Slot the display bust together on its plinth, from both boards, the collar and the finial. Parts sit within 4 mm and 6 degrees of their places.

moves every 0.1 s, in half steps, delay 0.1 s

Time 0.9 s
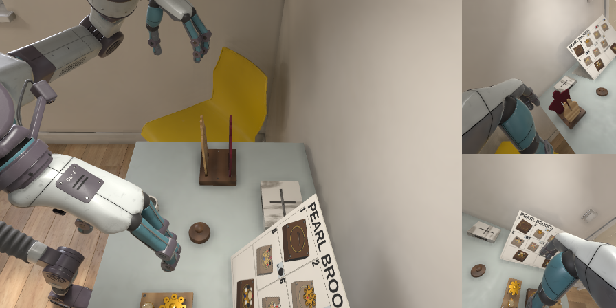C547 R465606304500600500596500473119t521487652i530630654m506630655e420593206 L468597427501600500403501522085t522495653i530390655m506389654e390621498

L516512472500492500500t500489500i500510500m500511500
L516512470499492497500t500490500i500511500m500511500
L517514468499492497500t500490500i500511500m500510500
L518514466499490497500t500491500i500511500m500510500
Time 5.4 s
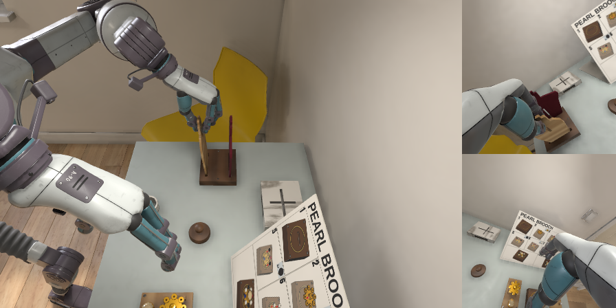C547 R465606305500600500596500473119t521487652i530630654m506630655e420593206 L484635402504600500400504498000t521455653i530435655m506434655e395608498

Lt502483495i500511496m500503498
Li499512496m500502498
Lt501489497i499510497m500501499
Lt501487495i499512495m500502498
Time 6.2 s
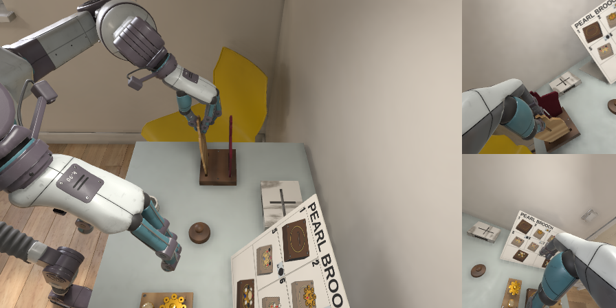C547 R465606305500600500596500473119t521487652i530630654m506630655e420593206 L483634401504600500400504498000t523451652i532437655m506436652e395607498

L498482499t501477491i497518492m501505498
L498480499t502475490i498520491
L498480499t503482493i502515494m500503499
L497480501t503483494m500503499
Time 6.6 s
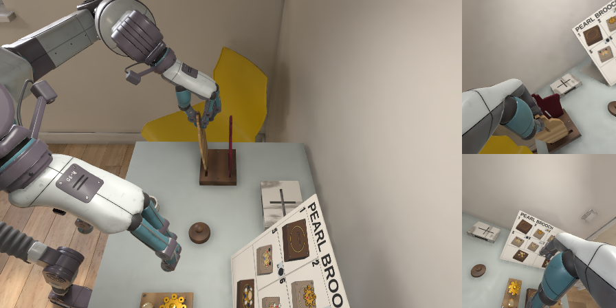C547 R465606305500600500596500473119t521487652i530630654m506630655e420593206 L483631401505600500400505498000t522451652i531438655m506436653e396606497

L497478501i498514494
L499478502
L500478500
L498480499
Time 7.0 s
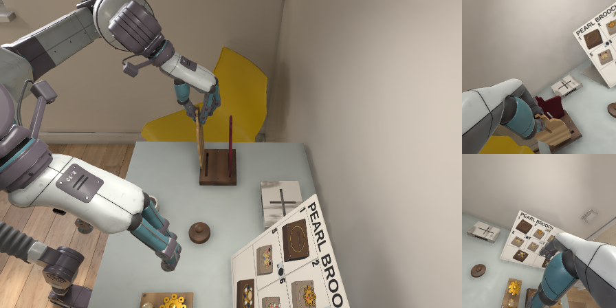C547 R465606305500600500596500473119t521487652i530630654m506630655e420593206 L483627402504600500400504498000t522451652i530438655m506436653e396604497

L500480500
L500484500
L500486500
L500490500
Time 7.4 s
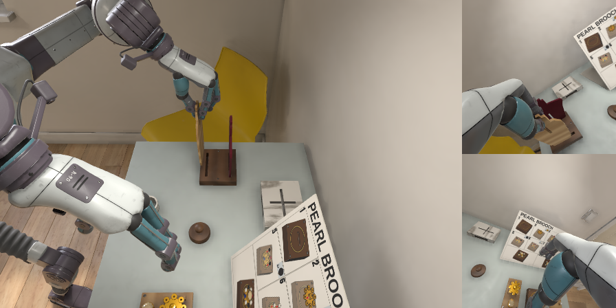C547 R465606305500600500596500473119t521487652i530630654m506630655e420593206 L483623401504600500400504498000t522451652i530438655m506436653e397602497

L500492500
hold
hold
hold
L500500496
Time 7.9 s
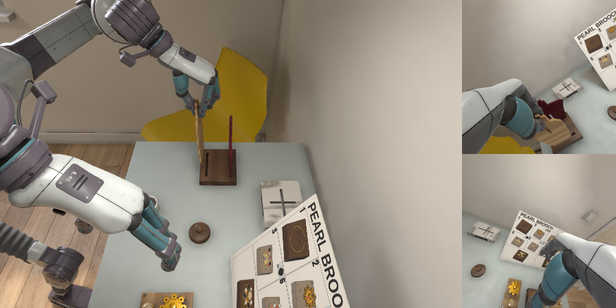C547 R465606305500600500596500473119t521487652i530630654m506630655e420593206 L483622401504600500400504498000t522451652i530438655m506436653e397601497

L498500488
L498500484500502500500
L500500483500504500500
L502500479500510500500
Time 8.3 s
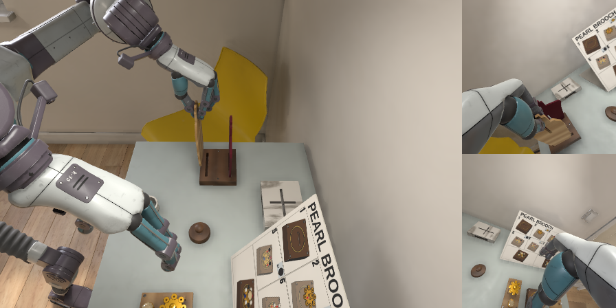C547 R465606304500600500596500473119t521487652i530630654m506630655e420593206 L482622399504600500400504499000t522451652i530438655m506436653e398599497

L501498477500516500500
L500498474500520500500
L500500472497520501500
L499500470497522501500
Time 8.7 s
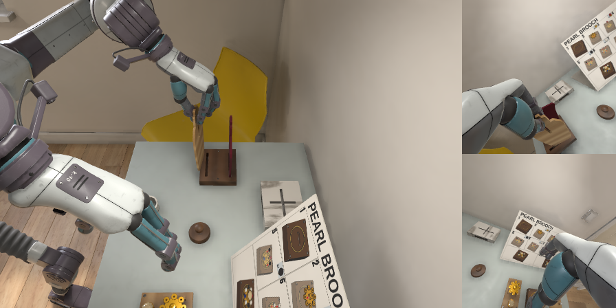C547 R465606305500600500596500473119t521487652i530630654m506630655e420593206 L482622393504600500401504513000t522451652i530438655m506436653e399595496

L500498468500524500500t502480492i499516493m500504498
L499498465500526500500t502478491i499518492m500505497
L499498465498526499500t502475489i498519491m500506497
L500498463497528501500
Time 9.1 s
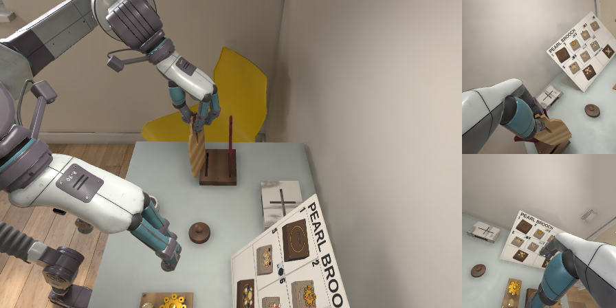C547 R465606304500600500596500473119t521487652i530630654m506630655e420593206 L482621387503600500404503528000t522451652i530438655m506436653e401591495

L501500464499530502500e514484493
L505500461499530502500
L507500460498532499500
L512498459498532499500
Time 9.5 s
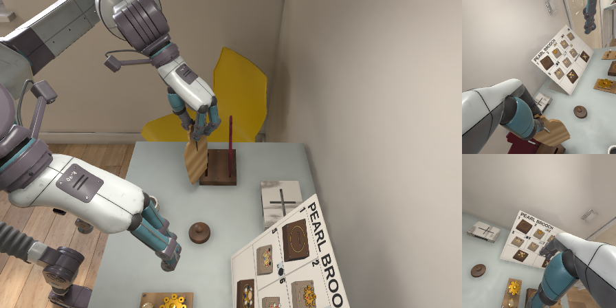C547 R465606304500600500596500473119t521487652i530630654m506630655e420593206 L483621378503600499414503551000t520450652i527438654m506436653e405585492

L516498461497532501500
L522498461497532501500
L529500464497534501500
L533500470500534500500
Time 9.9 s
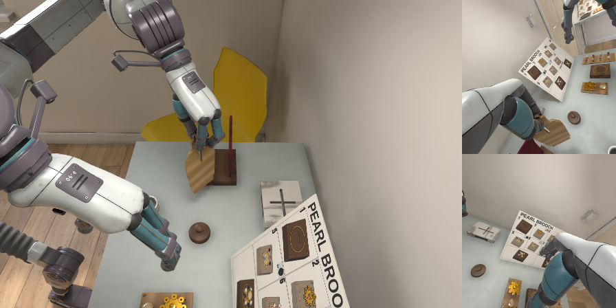C547 R465606305500600500596500473119t521487652i530630654m506630655e420593206 L487621369501600498429503570000t520450652i527438654m506436653e410576488

L537500476500534500500
L542500482499536502500
L546500488497536501500
L548500493498534499500
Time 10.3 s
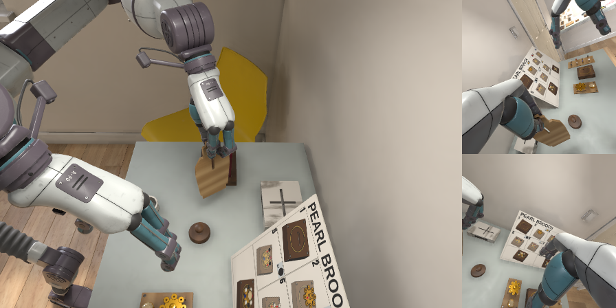C547 R465606304500600500596500473119t521487652i530630654m506630655e420593206 L494621365500600498446502584000t520450652i527438654m506436653e416571483

L549500496500534500500
L548500500499534502500
L545500501499534502500
L547500501500534500500
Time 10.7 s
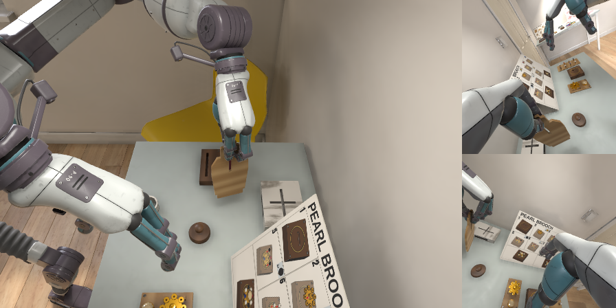C547 R465606304500600500596500473119t521487652i530630654m506630655e420593206 L505621365499600497472502596000t520450652i527438654m506436653e426568475

L547500501500534500500
L545500501500528500500
L544500503500522500500
L542500502500512500500
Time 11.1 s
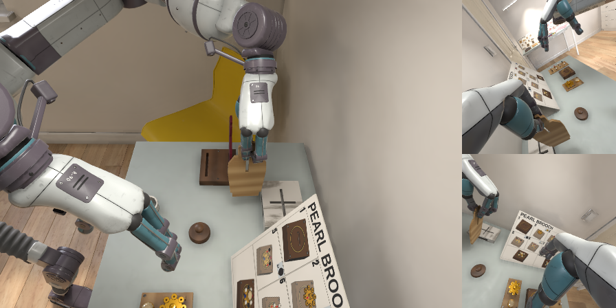C547 R465606304500600500596500473119t521487652i530630654m506630655e420593206 L515621365498600497493502600000t520450652i527438654m506436653e435568468

L543500500500504500500
L540500501
L540502501t504478492i502518493m501505498
L538502502t503484494i502514494m501503498
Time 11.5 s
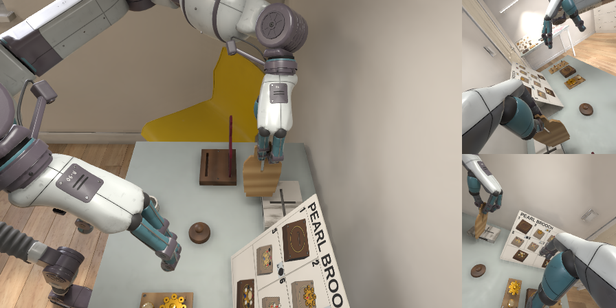C547 R465606304500600500596500473119t521487652i530630654m506630655e420593206 L524621365498600497495503600000t520450652i526438654m506436653e440567462

L536504501
L534504501m500503499
L532504500
L530506501
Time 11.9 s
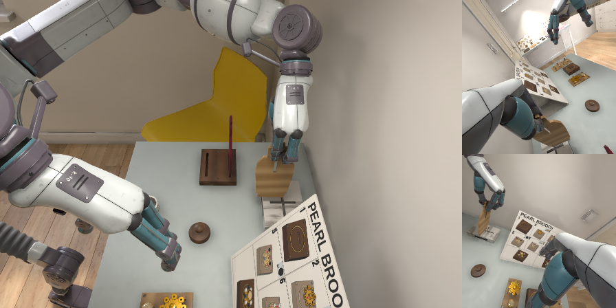C547 R465606305500600500596500473119t521487652i530630654m506630655e420593206 L531622365498600497495503600000t521451652i529438654m506436653e444567458

L527508502
L525508501
L523508501
L520510499
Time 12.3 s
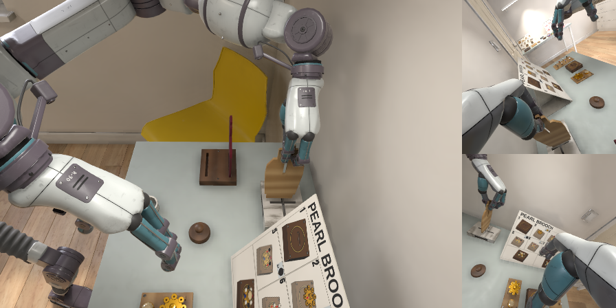C547 R465606305500600500596500473119t521487652i530630654m506630655e420593206 L536624365498600497495503600000t521451652i529438654m506436653e447568454

L515510500
L511510500
L508508501
hold
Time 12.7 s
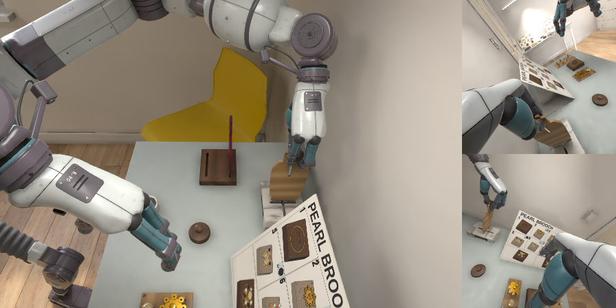C547 R465606305500600500596500473119t521487652i530630654m506630655e420593206 L539626365498600497495502600000t521451652i529438654m506436653e449569453

L502502501
hold
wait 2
L500502500
L502504501499498502500
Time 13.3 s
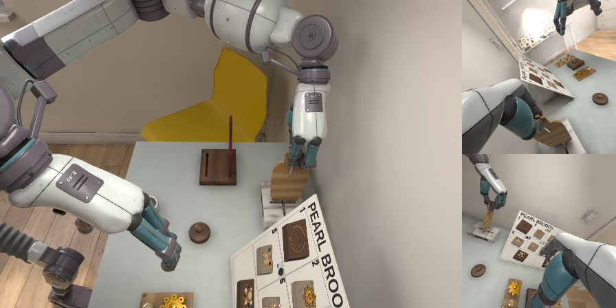C547 R465606305500600500596500473119t521487652i530630654m506630655e420593206 L539626365498600497495502600000t521451652i529438654m506436653e449569453

L502506501
L502506501499498502500
L502506501499498502500
L502504501499498502500
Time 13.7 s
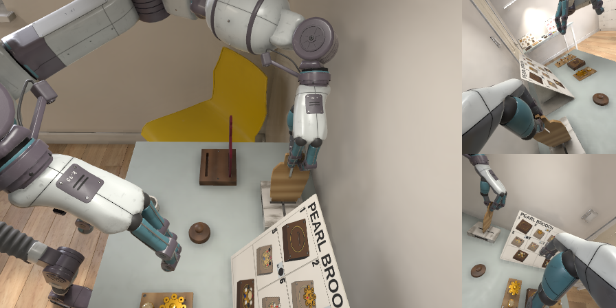C547 R465606305500600500596500473119t521487652i530630654m506630655e420593206 L540628366497600497493503600000t521451652i529438654m506436653e449570452

L500502500499498502500
hold
L500500500
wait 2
L499500497
L499500497500498500500
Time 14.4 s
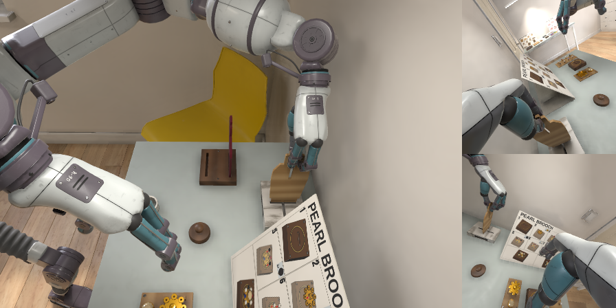C547 R465606305500600500596500473119t521487652i530630654m506630655e420593206 L540628366496600497492503600000t521451652i529438654m506436653e449570452

L499500497
L498502499
hold
L500502500
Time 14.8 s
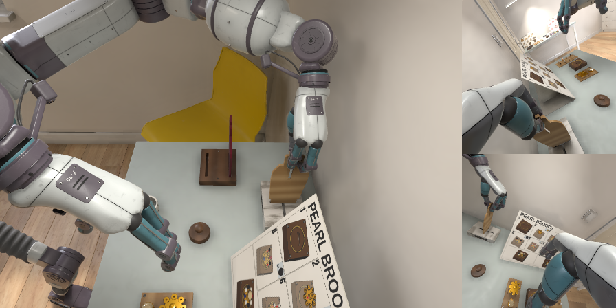C547 R465606304500600500596500473119t521487652i530630654m506630655e420593206 L539628365496600497491503600000t521451652i529438654m506436653e449570453

L500502500
L500504500
L500504500
L500506500
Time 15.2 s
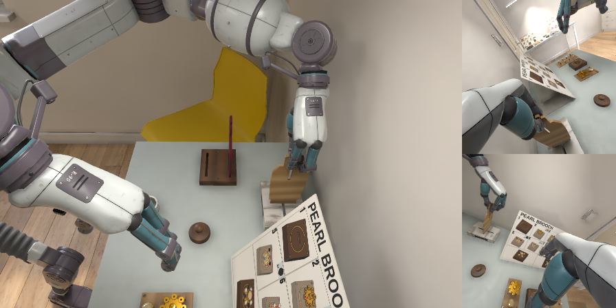C547 R465606304500600500596500473119t521487652i530630654m506630655e420593206 L540629365496600497491503600000t521451652i529438654m506436653e449570453

hold
L500504500
L500502500
hold
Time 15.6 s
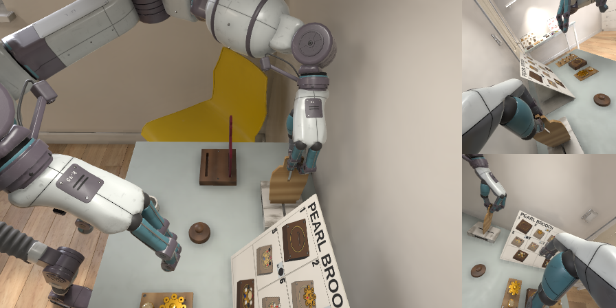C547 R465606305500600500596500473119t521487652i530630654m506630655e420593206 L540630365496600497491503600000t521451652i529438654m506436653e449570453

hold
L500502500
L500504500
L500504500
L500506500
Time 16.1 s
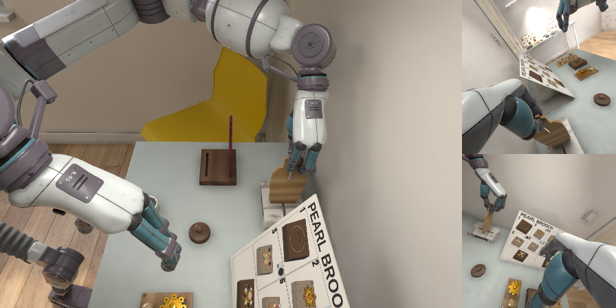C547 R465606305500600500596500473119t521487652i530630654m506630655e420593206 L540631365496600497491503600000t521451652i529438654m506436653e449571453

L500506500
L501508503
L501508503
L500508500
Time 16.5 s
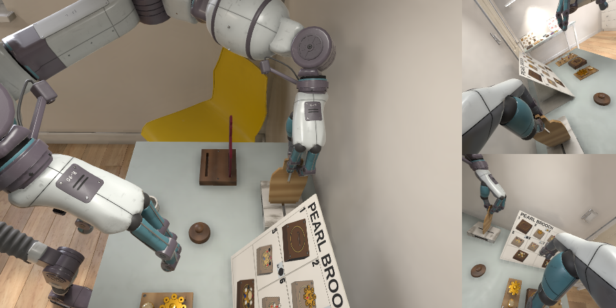C547 R465606304500600500596500473119t521487652i530630654m506630655e420593206 L540632365496600497491503600000t521451652i529438654m506436653e450571453

L500506500
L500504500
L502504501
hold
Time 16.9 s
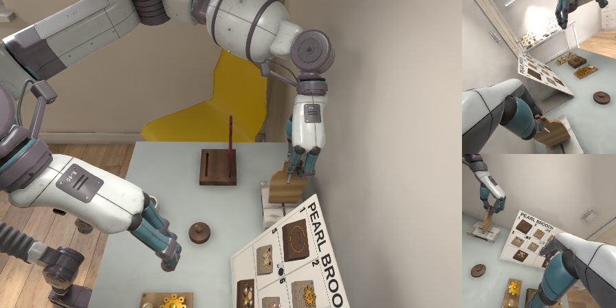C547 R465606304500600500596500473119t521487652i530630654m506630655e420593206 L540633365496600497491503600000t521451652i529438654m506436653e450572453

Lt503482493i500514494
L500504500t503479492i500516493m500504498
Lt504476490i500518492m500505497
Lt504475490i499519492m501506497
Lt504476490i500518492m501505497
L500502500t502487495i500505498m500498499
Lt500507500i500487502m499487502
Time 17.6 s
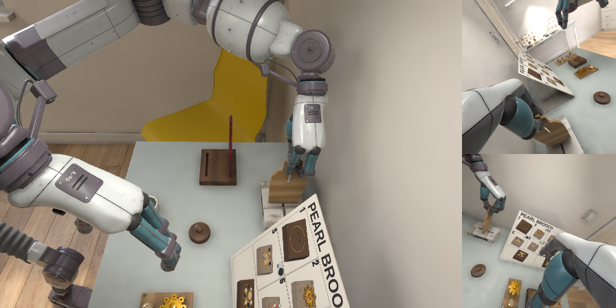C547 R465606304500600500596500473119t521487652i530630654m506630655e420593206 L540633365496600496491503600000t522450652i531439654m506436653e450572453

L500500500t500521501i500477501m500482501
Lt500524502i500476499
Lt501522501i500484499m500487500
L499498502t501516501m500492501
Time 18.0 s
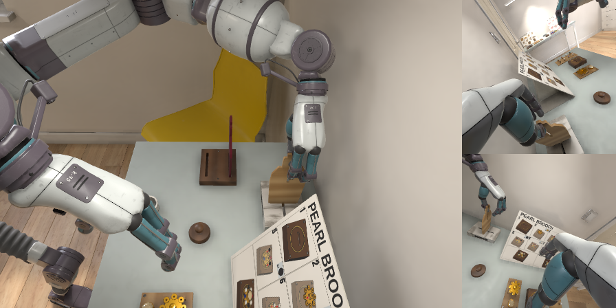C547 R465606304500600500596500473119t521487652i530630654m506630655e420593206 L540633365496600496491503600024t520464652i530419655m506420654e450572453

L499490504t502515501
L499482504t502513501i500499500
L499470504
L499458502
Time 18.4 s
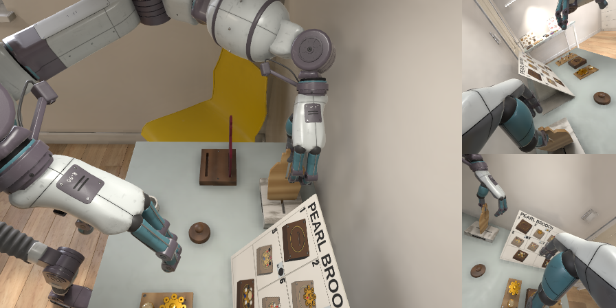C547 R465606305500600500596500473119t521487652i530630654m506630655e421593206 L540631365496600496491504600045t521477653i530412655m506412655e449571453

L498458499t501503500
L500462500t501501501
L502462501t500496500
L502464501t500495500
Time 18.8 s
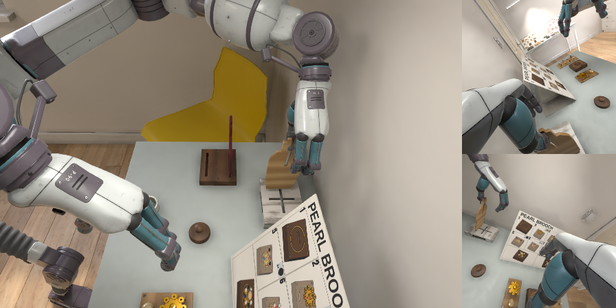C547 R465606304500600500596500473119t521487652i530630654m506630655e420593206 L540624365496600496491503600049t522481653i530412655m506412655e449569453

L500470500t499494500
L498478499t499495500
L500488500t499495500
hold
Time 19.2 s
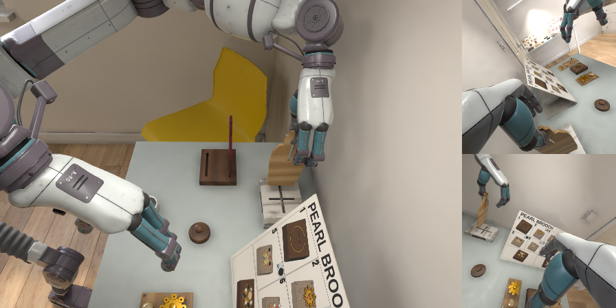C547 R465606304500600500596500473119t521487652i530630654m506630655e420593206 L540617366496600496491503600042t522474653i530412655m506412655e448566452

L500500500t500497500
hold
hold
hold
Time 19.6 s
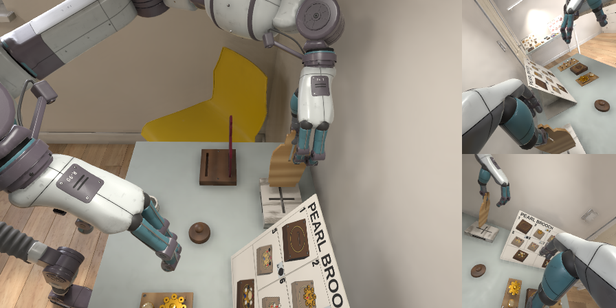C547 R465606305500600500596500473119t521487652i530630654m506630655e420593206 L540617366496600497491503600039t522471653i530412655m506412655e448566452

L500502500
L501504498
L501506496
L500506496501500498500t500501500
L500510496
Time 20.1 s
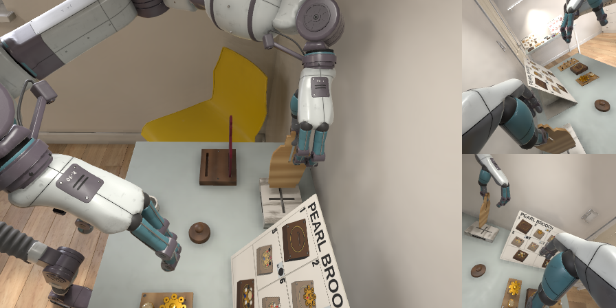C547 R465606305500600500596500473119t521487652i530630654m506630655e420593206 L540618365496600496491503600039t522471653i530412655m506412655e449566451

L500510496
L500512496
L500512494499500497500t500500499
L500514494
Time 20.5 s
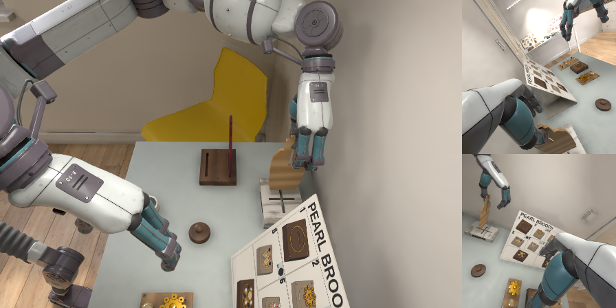C547 R465606305500600500596500473119t521487652i530630654m506630655e420593206 L540620364497600497491503600040t521472653i530412655m506412655e449567451

L500514496
L499516497501500498500
L499516497
L499514497
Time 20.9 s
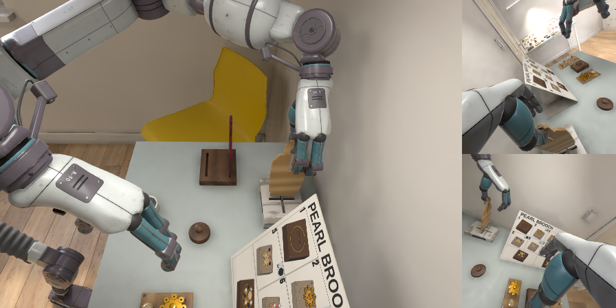C547 R465606305500600500596500473119t521487652i530630654m506630655e420593206 L540623363498600497491503600040t521472653i530412655m506412655e449568452

L501512498t500500501
L501510498
L500510500
L500508500
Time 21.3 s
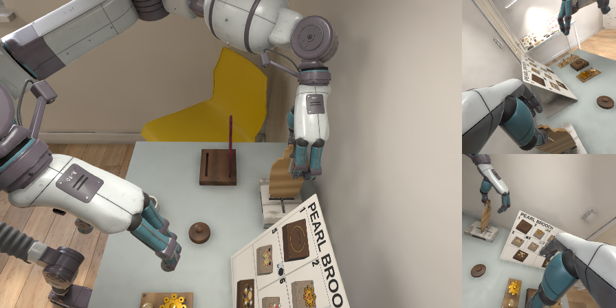C547 R465606305500600500596500473119t521487652i530630654m506630655e420593206 L540626363499600497491503600040t521472653i530412655m506412655e449569452

L500506500
hold
hold
hold
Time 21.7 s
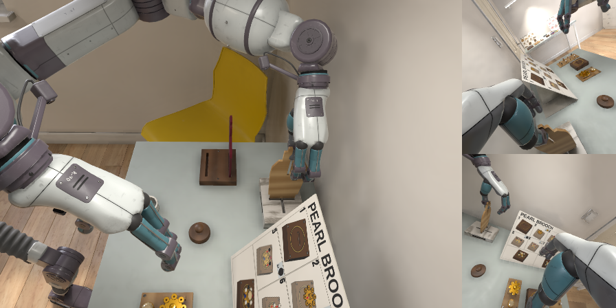C547 R465606304500600500596500473119t521487652i530630654m506630655e420593206 L540627363499600497491503600040t521472654i530412655m506412655e449569452

L501500498
L501500496
L501500496
L501500496t500500499
L501502498
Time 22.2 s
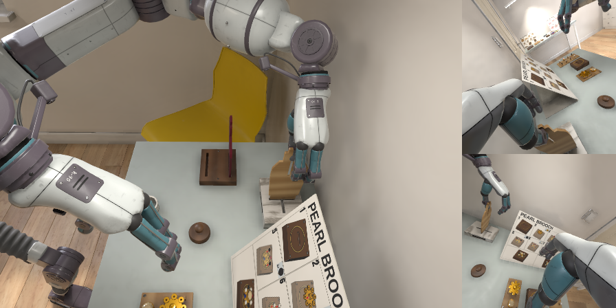C547 R465606304500600500596500473119t521487652i530630654m506630655e420593206 L540627362499600497491503600040t521472654i530412655m506412655e449569452

hold
L500504500
L500504500
L500506500
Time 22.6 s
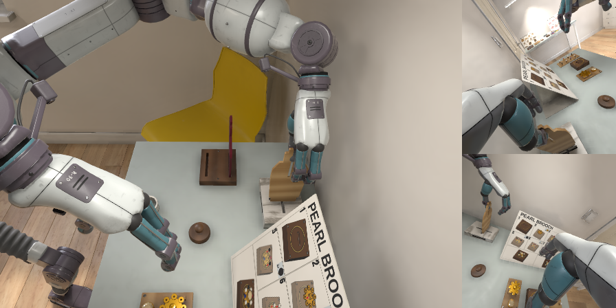C547 R465606305500600500596500473119t521487652i530630654m506630655e420593206 L540628362499600497491503600040t521472653i530412655m506412655e450569452

L499504502
L499506502t500499501
L500506500
Lt500500501
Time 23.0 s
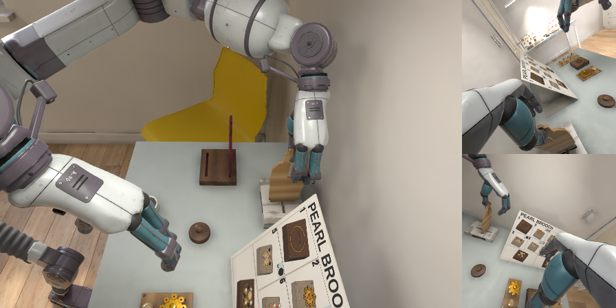C547 R465606305500600500596500473119t521487652i530630654m506630655e420593206 L540628362499600497491503600039t521471653i530412655m506412655e450570452

L500508500
hold
Lt500502500
hold
L501506498t501503500
L501504496
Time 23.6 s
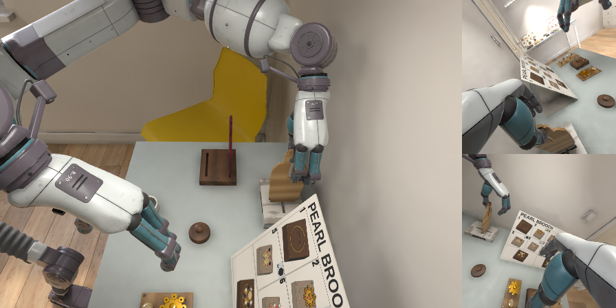C547 R465606305500600500596500473119t521487652i530630654m506630655e420593206 L540628362499600497491503600039t521471653i530412655m506412655e450570452

L500502496
L500500496
Lt501501501
L501498498
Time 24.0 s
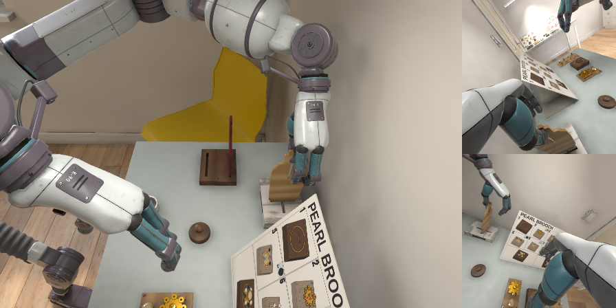C547 R465606304500600500596500473119t521487652i530630654m506630655e420593206 L540628361499600497491503600041t521473653i530412655m506412655e450569451

L500498500
L500496500
hold
L500496500t500499500
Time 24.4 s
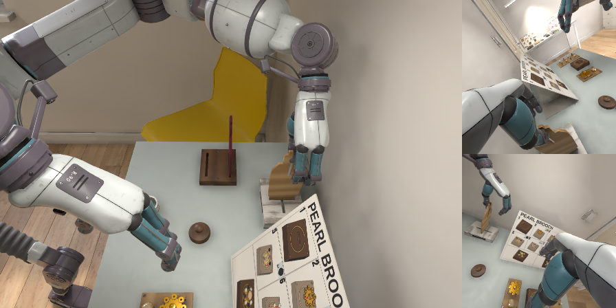C547 R465606305500600500596500473119t521487652i530630654m506630655e420593206 L540628361499600497491503600041t522474654i530412655m506412655e450569451

Lt500499499
hold
Lt499499499
hold
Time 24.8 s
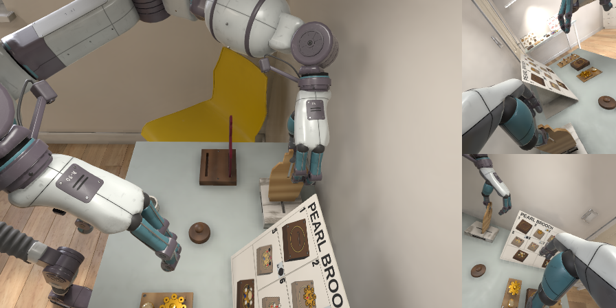C547 R465606305500600500596500473119t521487652i530630654m506630655e420593206 L540628361499600497491503600040t522472653i530412655m506412655e450569451

L499500502
hold
L499500502
L499498502
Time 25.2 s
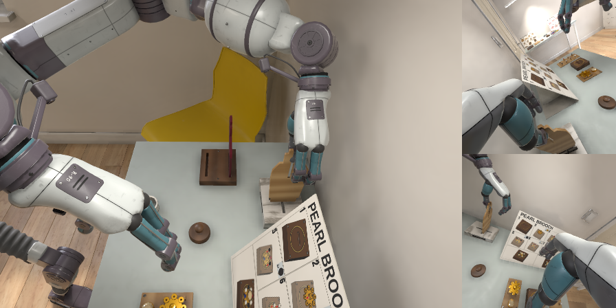C547 R465606305500600500596500473119t521487652i530630654m506630655e420593206 L540628361499600497491503600040t521472653i530412655m506412655e450569451

L500500504
hold
L501500503
L499498502t500500501
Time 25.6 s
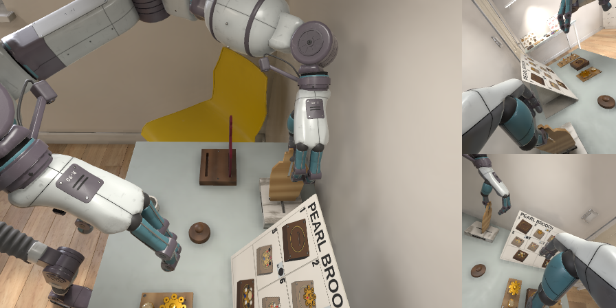C547 R465606305500600500596500473119t521487652i530630654m506630655e420593206 L540628362499600497491503600040t521472653i530412655m506412655e450569452

L499498502
L499500504
hold
hold
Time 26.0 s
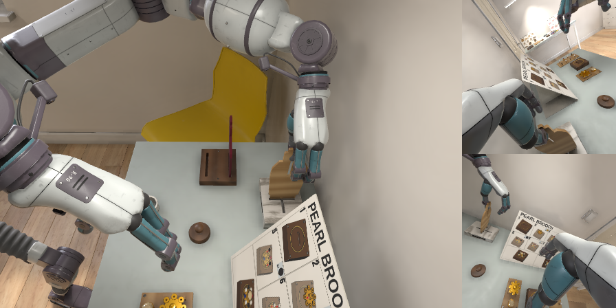C547 R465606304500600500596500473119t521487652i530630654m506630655e420593206 L540628363499600497491503600040t521472654i530412655m506412655e449569452

L500500500t500499499
hold
hold
hold
